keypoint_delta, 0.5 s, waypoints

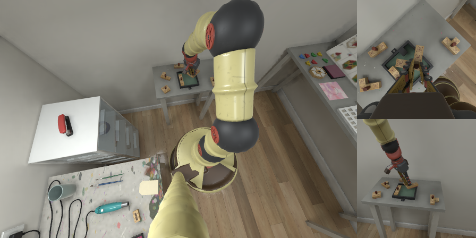R 112 710 649, 18 94 30, 86 0 -51, 15. Camera 817, 0 93 36, 100 0 0

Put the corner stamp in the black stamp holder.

R431519485554500463511501461
